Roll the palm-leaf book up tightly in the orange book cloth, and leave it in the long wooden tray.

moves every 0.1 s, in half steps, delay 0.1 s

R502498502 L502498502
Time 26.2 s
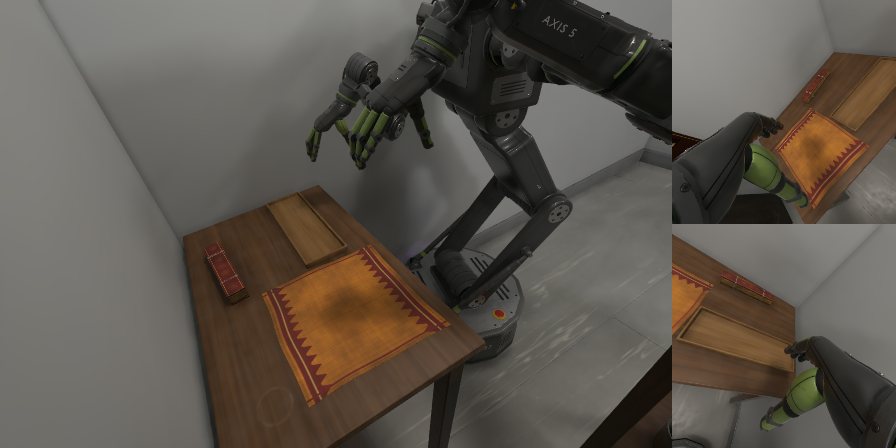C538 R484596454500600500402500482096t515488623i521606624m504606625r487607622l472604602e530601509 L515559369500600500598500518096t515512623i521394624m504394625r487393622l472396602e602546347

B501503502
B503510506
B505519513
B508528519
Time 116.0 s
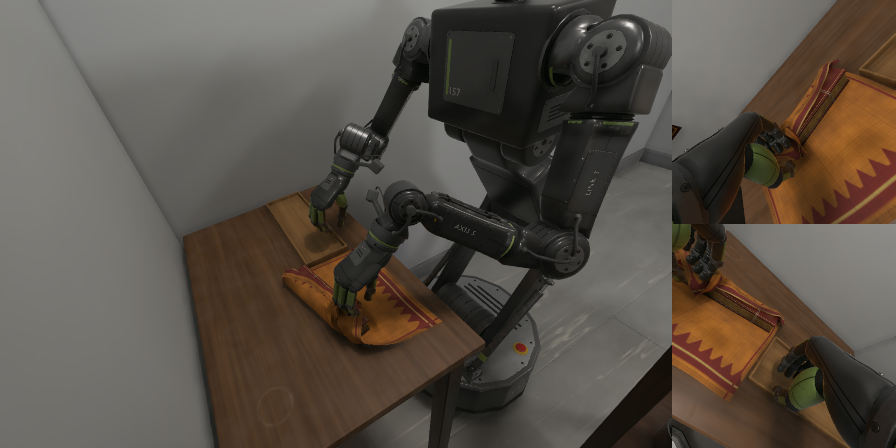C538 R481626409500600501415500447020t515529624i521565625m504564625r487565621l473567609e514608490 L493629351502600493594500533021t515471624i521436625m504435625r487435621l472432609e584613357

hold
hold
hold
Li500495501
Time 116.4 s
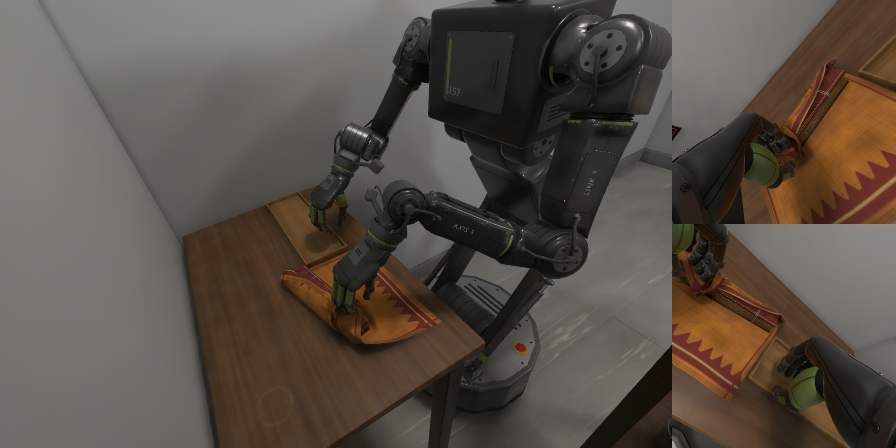C538 R481626409500600501415500447020t515529624i521565625m504564625r487565621l473567609e514608490 L493628352502600493594501533021t515471624i521436626m504435625r487435621l472432609e583613357

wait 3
L502502500
L500500498i501495500
L498500491500498500500
L494500487500494500500
L493500484500494500500
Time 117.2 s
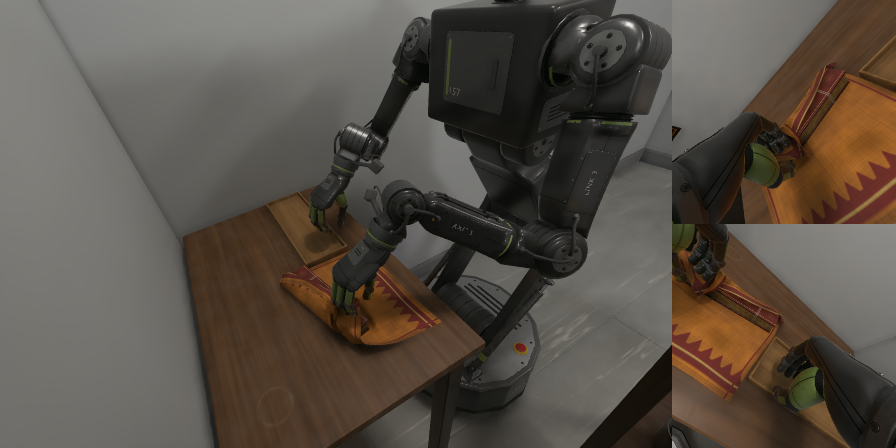C538 R481626409500600501415500447020t515529624i521565625m504564625r487565621l473567609e514608490 L493628351502600493594500533022t515471624i521434625m504435625r487435621l472432609e583612357

L493500482500494500500
L492500480500494500500i500499501
L492498480500494498500
L491498482500494498500i500500501
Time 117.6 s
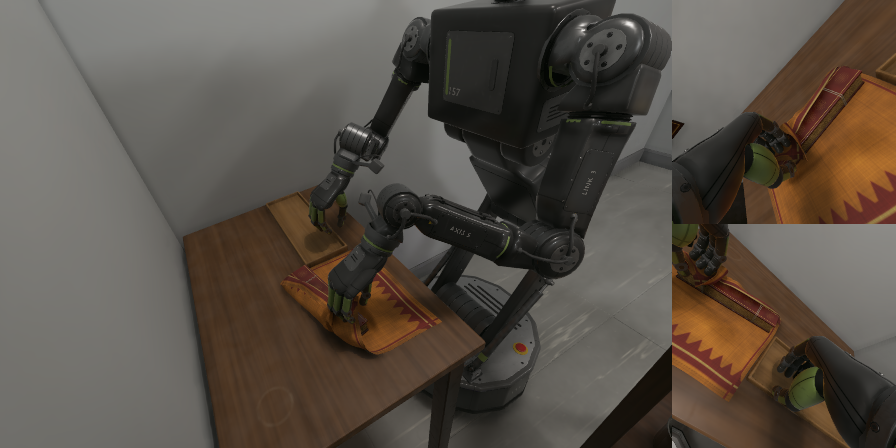C538 R481626409500600501415500447020t515529624i521565625m504564625r487565621l473567609e514608490 L491628348502600493593500538022t515471624i522433625m504435625r487435621l472432609e581612356

L491500482500494500500
L491500482500494502500i499500500
L493500482500494500500i499500500
L495498485500494500500
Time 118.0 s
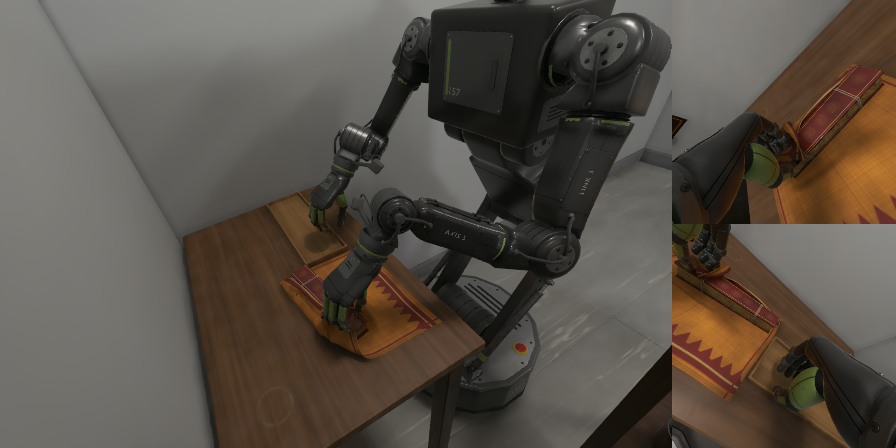C538 R481626409500600501415500447020t515529624i521565625m504564625r487565621l473567609e514608490 L488628344503600494591500542022t515471624i521434626m504435625r487435621l472432609e579611355

L494498487500494500500
L496498491
Li500501499
hold
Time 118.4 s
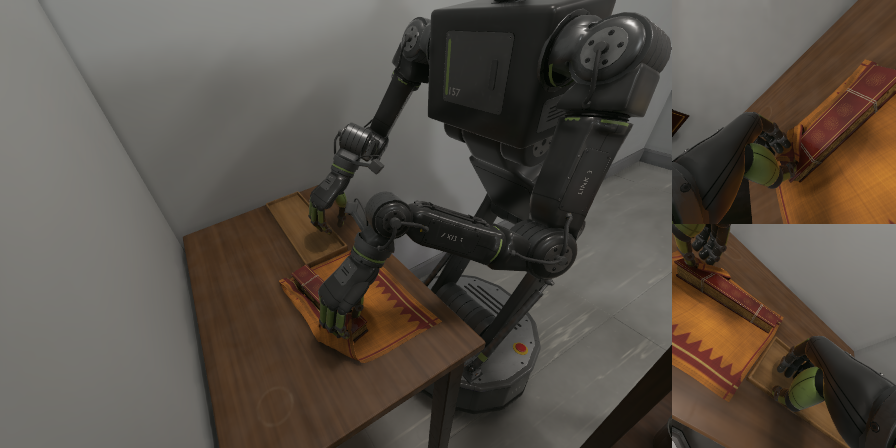C538 R481626409500600501415500447020t515529624i521565625m504564625r487565621l473567609e514608490 L487628341503600494589500545022t515471624i521434626m504435625r487435621l472432609e577610355

L502498500
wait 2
L502494500
R502498502 L504490501e501494484
R503498505 L504480501498500502500e502488472
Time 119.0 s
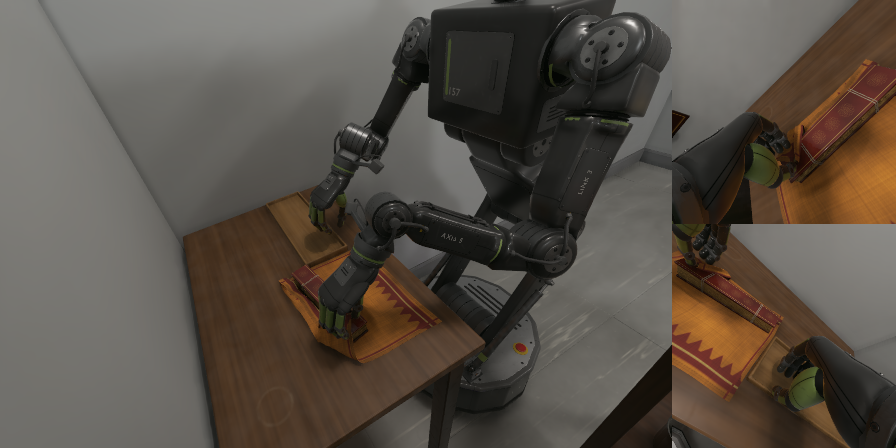C538 R481626409500600501415500447020t515529624i521565625m504564625r487565621l473567609e514608490 L487628340503600494589500545021t515471624i521435625m504435625r487435621l472432609e577610355

R503498507 L503472505497498504500
R501498506 L498474512498496508500
R500498508 L490482520498492512500
R500498508 L487490526495490513500e497502505
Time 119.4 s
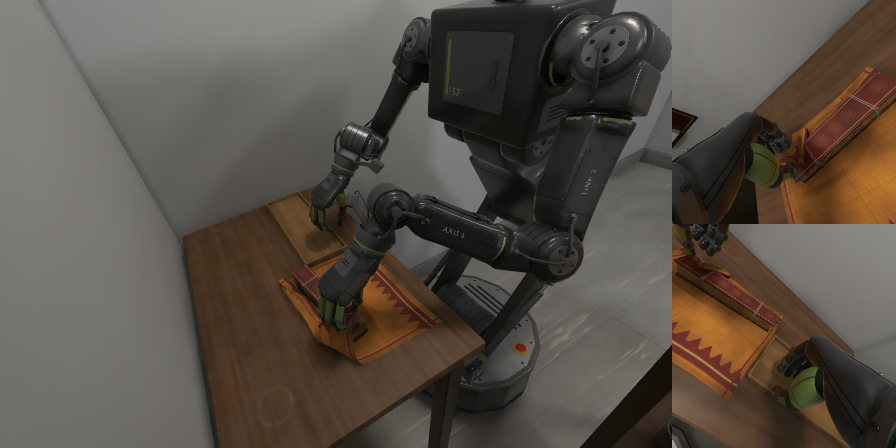C538 R481626410500600501415500447020t515529624i521565625m504564625r487565621l473567609e514608492 L487624341500600492588503547021t515471624i521435625m504435625r487435621l472432609e577608352

R501496506 L486494528495488513500e497496493
R501496504 L485494526496488511500e494494491
R501498504 L482496527496490511500e491494496
R501498506 L482500529496492511500
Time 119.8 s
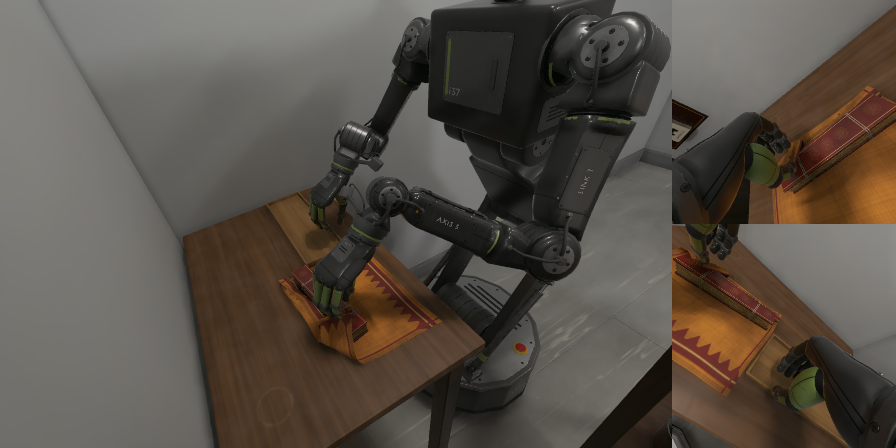C538 R481626411500600500415500447020t515529624i521565625m504564625r487565621l473567609e514608493 L483622347492599489583513554021t515471624i521435625m504435625r487435621l472432609e576608352

L482502531496492511500e491498506
R501498504 L484504529496494509500e489494494
L482504527498494510500e487492491
R504498503 L485508526498496508500e487492493
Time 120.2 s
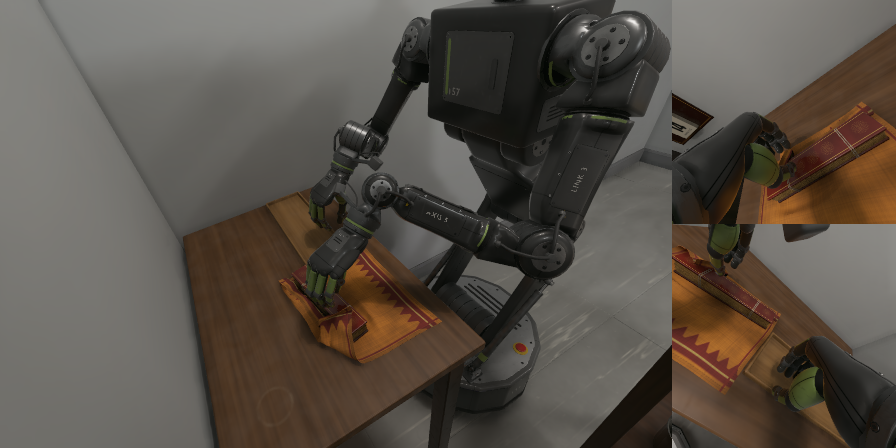C538 R480626412500600501415500447020t515529624i521565625m504564625r487565621l473567609e514608494 L478623353485598485579521558021t515471624i521435625m504435625r487435621l472432609e574608352

R504498503 L487508522499498506500
L491504515499498504500
L496502509
R502498500 L499500504500500502500
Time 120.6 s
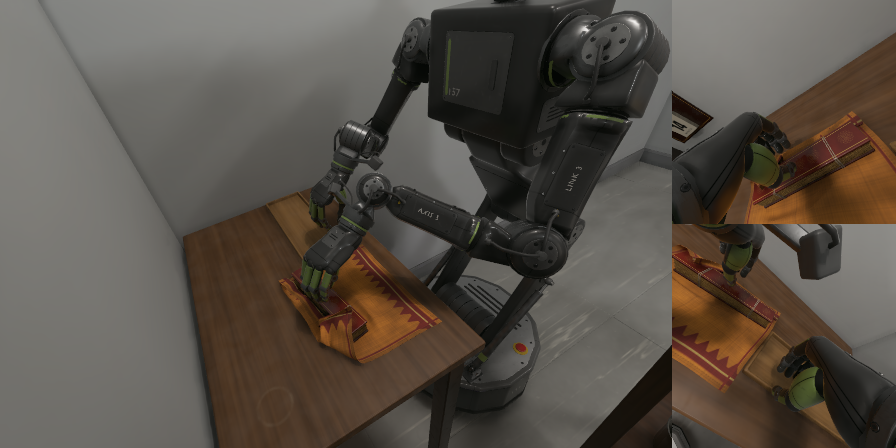C538 R481626413500600501415500447020t515529624i521565625m504564625r487565621l473567609e515608494 L475625358480597483576526560021t515471624i521435625m504435625r487435621l472432609e572607353

hold
hold
hold
L502498500t500513500i500487500m500488500r500489500l500488500
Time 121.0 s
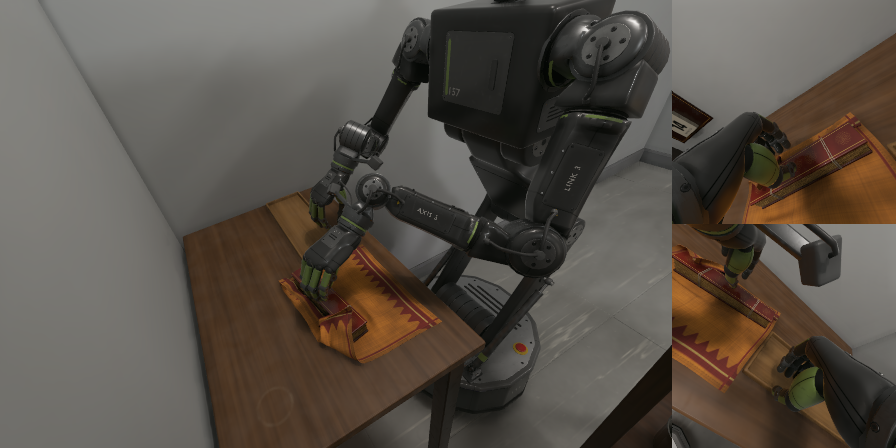C538 R481626413500600501415500447020t515529624i521565625m504564625r487565621l473567609e515608494 L474625358480596483576526560021t515471624i521435625m504435625r487435621l472432609e572607353

L502500502t500519500i500480500m500485500r500482500l499481500
L502504502m500484500l500483500
L502508502t500510500m500490500r500489500
L502510502
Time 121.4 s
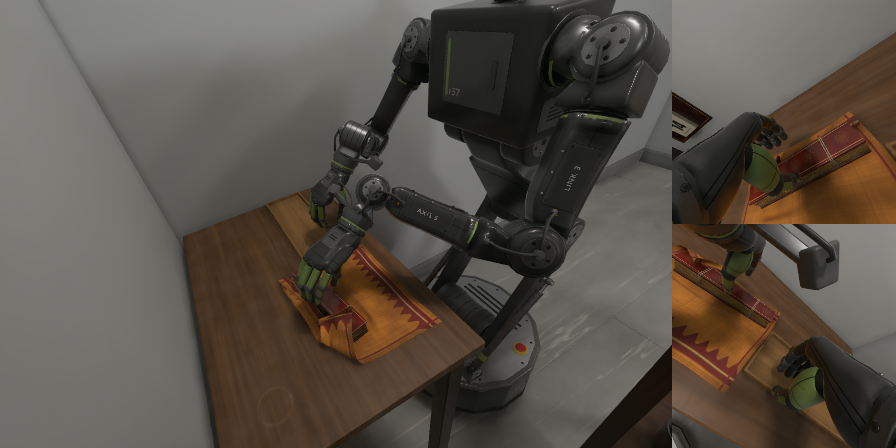C538 R481626413500600501415500447020t515529624i521565625m504564625r487565621l473567609e515608494 L474626359480596483576526560055t515488624i521417625m504419625r487418622l471414609e572607354

L504514503502500500500r500498500
L504516501l501500500
L502518498
L502518500
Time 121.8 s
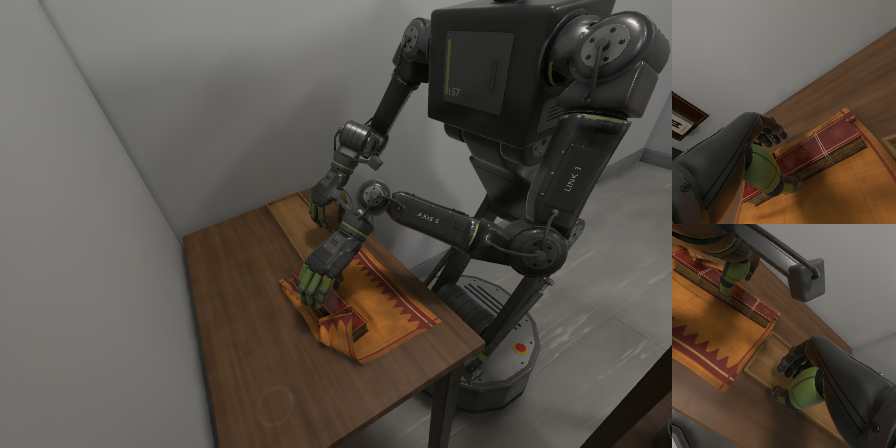C538 R481626413500600501415500447020t515529624i521565625m504564625r487565621l473567609e515608494 L474629359480597484576526560060t515491624i521416625m504416625r487415622l472413609e573608354

L502516500
L502514500
L502510500
L502506500
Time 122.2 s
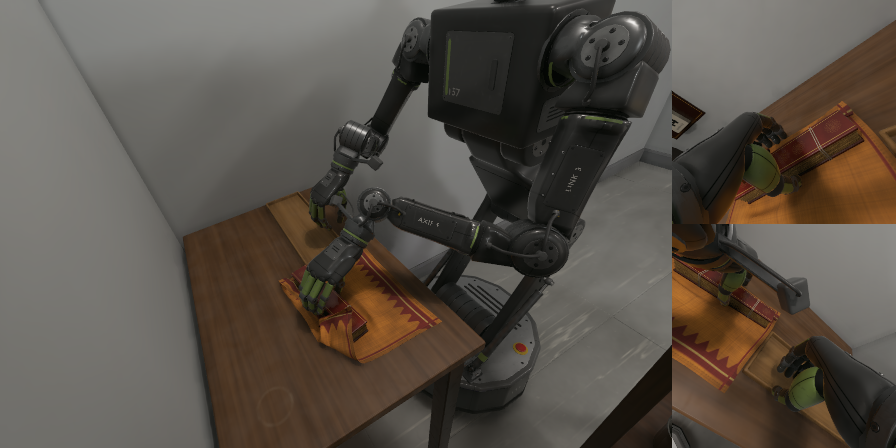C538 R481626413500600501415500447020t515529624i521565625m504564625r487565621l473567609e515608494 L474633359480597484576526560060t515491624i521416625m504416625r487415622l473413609e574609355

hold
L502500500
hold
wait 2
L500500500
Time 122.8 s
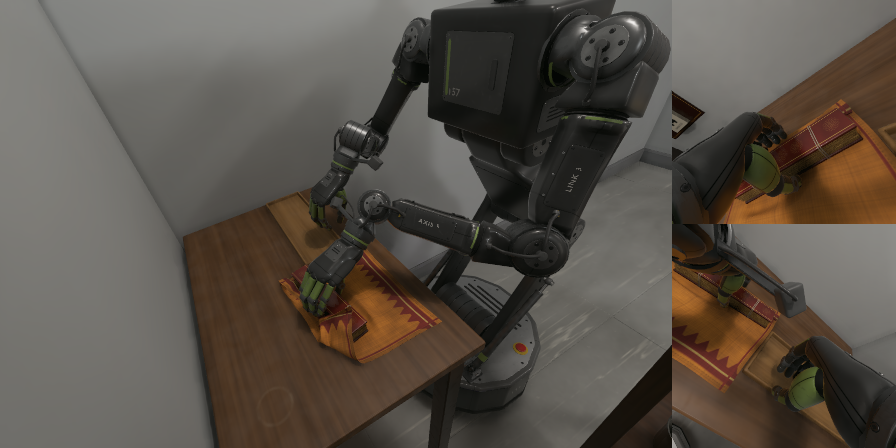C538 R481626413500600501415500447020t515529624i521565625m504564625r487565621l473567609e515608494 L474634359480597484576526560060t515491624i521416625m504416625r487415622l473413609e574609355

L500502500
L500502500
L502502498
L502502498
hold
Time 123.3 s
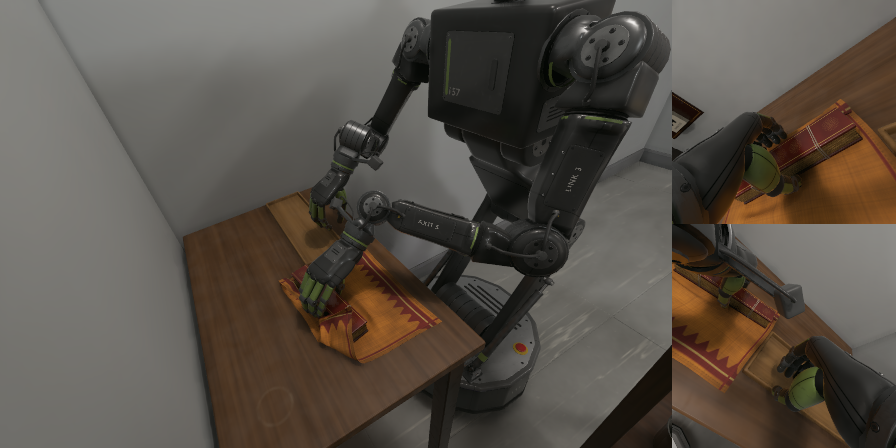C538 R481626413500600501415500447020t515529624i521565625m504564625r487565621l473567609e515608494 L474635359480597484576526560060t515491624i521416625m504416625r487415622l473413609e574609355

hold
Lt500495500i500506500m500505500r500505500l500504500
hold
Lt500495500m500505500r500505500l500504500
R502498500 Lt500501500i500505500m500505500r500505500l500504500
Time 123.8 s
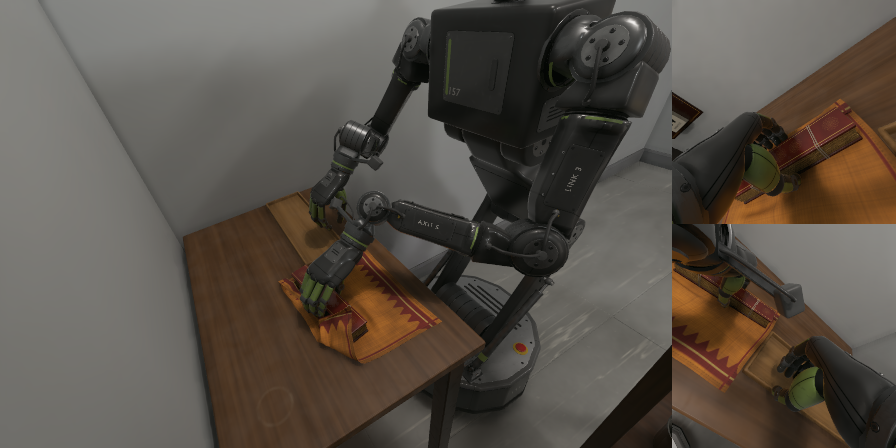C538 R481626413500600501415500447020t515529624i521565625m504564625r487565621l473567609e515608494 L474635359480597484576526560053t515488624i521421625m504420625r487419622l473417609e574609355

Lt500501500i500505500m500505500r500505500l500504500
Lm500505500r500505500
Li500504500m500505500r500505500l500503500
Li500504500m500505500r500505500l500504500
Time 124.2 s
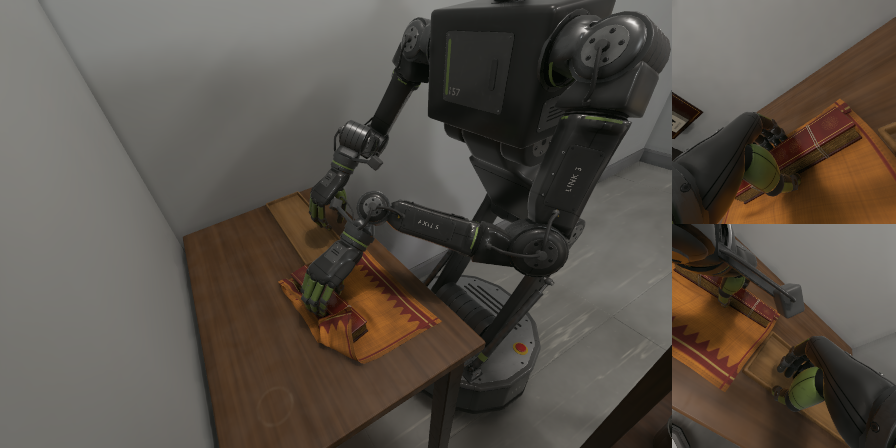C538 R481626413500600501415500447020t515529624i521565625m504564625r487565621l473567609e515608494 L474635359480597484576526560048t515489624i521426625m504426625r487425622l473421609e574609355

L502500500i500504500m500505500r500505500
Li500504500m500501500r500501500l500504500
Li500504500l500504500
Lt500496500i501500500m500502499r500501500l500508500
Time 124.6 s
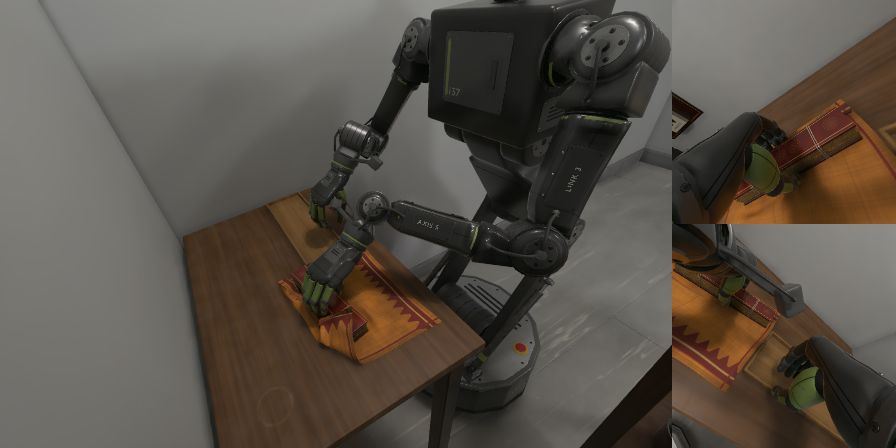C538 R481626413500600501415500447020t515529624i521565625m504564625r487565621l473567609e515608494 L474635359480597484576526560045t515489624i521429625m504429626r487428622l473426609e574609355

Lt500491500i500502500m500504499
Lt501486499i500505499m500505499
Lr500502499l500501500
Lt501486499i500506499m501505499l500502500
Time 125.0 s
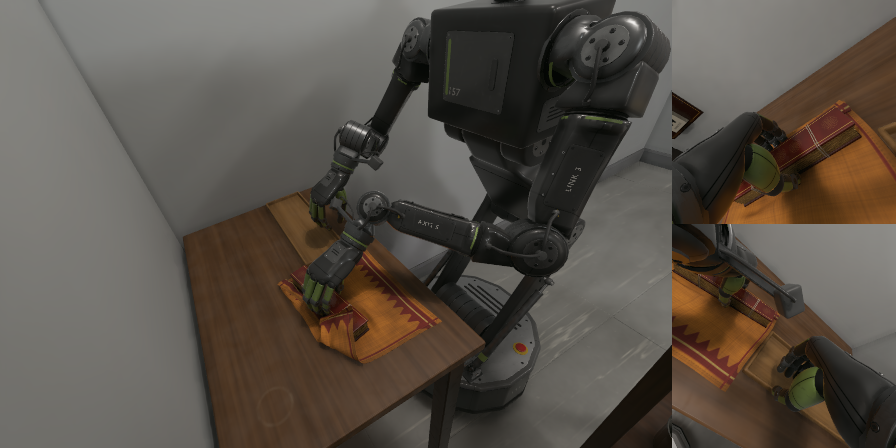C538 R481626413500600501415500447020t515529624i521565625m504564625r487565621l473567609e515608494 L474635359480597484576526560043t515488624i521430625m504430625r487429622l472431610e574609355

Lt501482498i500508499m501506499r500503499
L500502498t501481497i500509498m500507498r500502500
L497502495t501480497m500507498
L492500490i500509498m500507498
L486500487500500502500
L481498482r501502500l500502499
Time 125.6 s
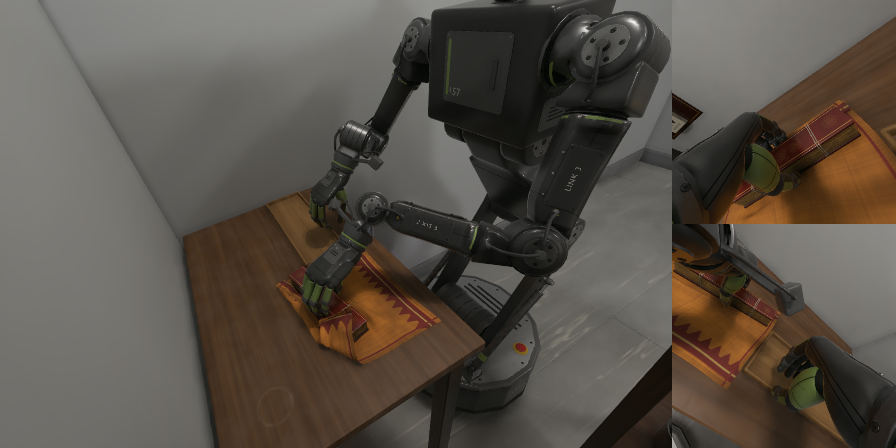C538 R481626413500600501415500447020t515529624i521565625m504564625r487565621l473567609e515608494 L473635358480597484576525560042t516488624i521430625m504431626r487430622l472432610e574608355

L480496480
L478496477
L474494477500502502500
L474494478r500503499
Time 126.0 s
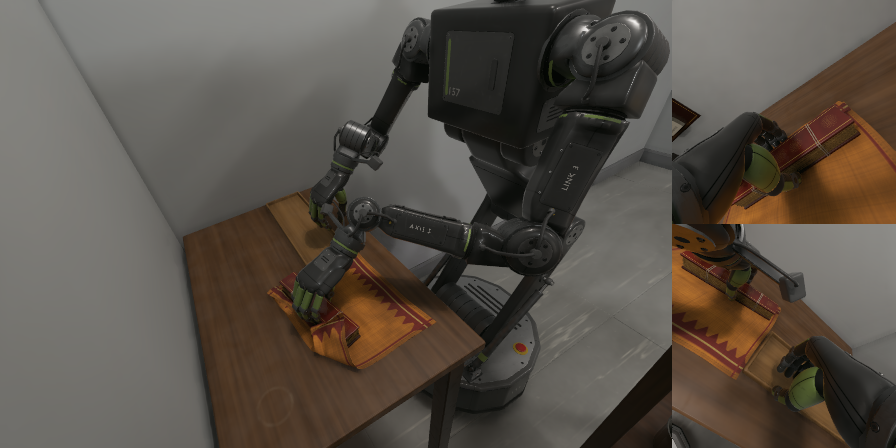C538 R480626413500600501415500447020t515529624i521565625m504564625r487565621l473567609e515608494 L468635354480597484576526560042t517488624i521430625m504431626r488430622l472433609e570607354

L474494478
L476498477
L476500477
L474500477
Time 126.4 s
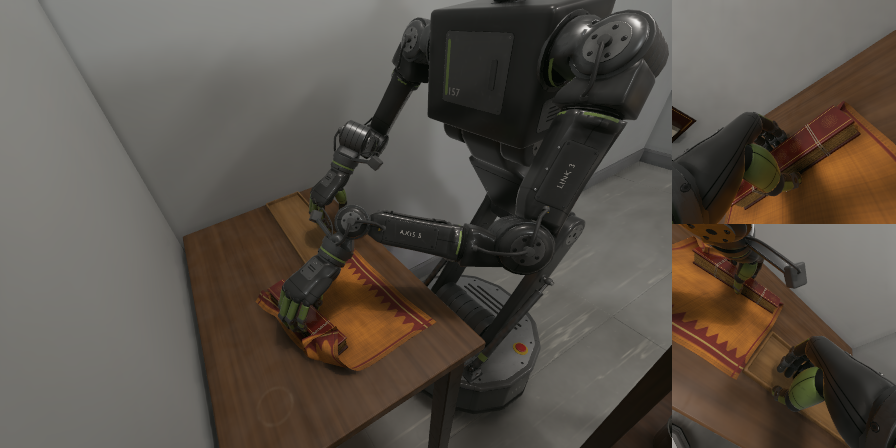C538 R481626413500600501415500447020t515529624i521565625m504564625r487565621l473567609e515608494 L462635349479597484576526559042t517488624i521430625m504431626r488431621l472433609e566604353

L472502478
L473500482500502500500
L474496485
L473496484
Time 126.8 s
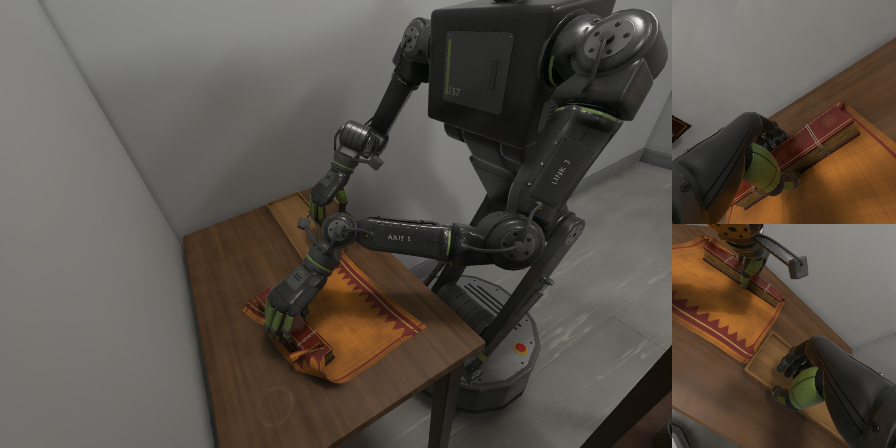C538 R481626413500600501415500447020t515529624i521565625m504564625r487565621l473567609e515608494 L456635344479597485577526559042t517488624i521430625m504431626r488431621l472433609e561601353

L474496485
L478494487
L482496490
L485498491
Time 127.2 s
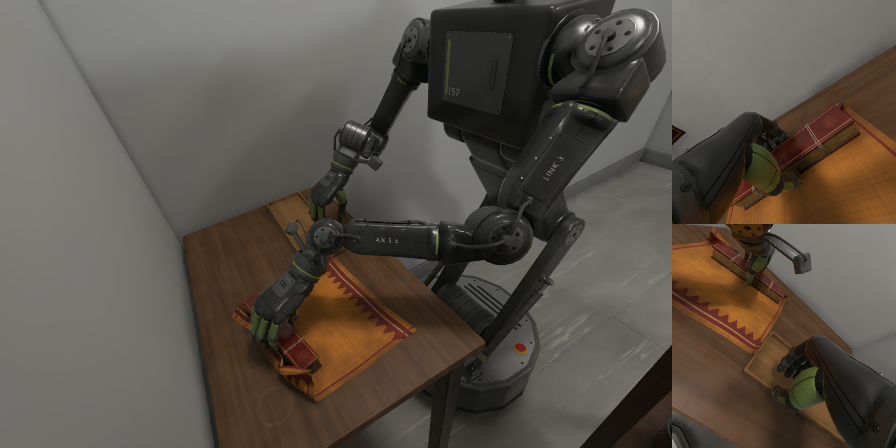C538 R480626413500600501415500447020t515529624i521565625m504564625r487565621l473567609e515608494 L450635341480597485577525558042t517488624i521430625m504431626r488431621l472433609e556597354

L491500494
L496500497
hold
L500502498
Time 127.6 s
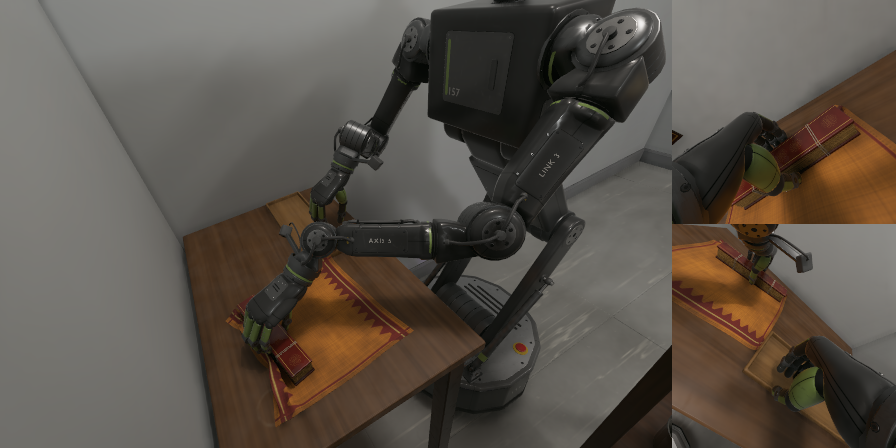C538 R481626413500600501415500447020t515529624i521565625m504564625r487565621l473567609e515608494 L447635339479597485577526558042t517488624i521430625m504431626r488431621l472433609e553595354

hold
hold
hold
L502500500
Le502512523
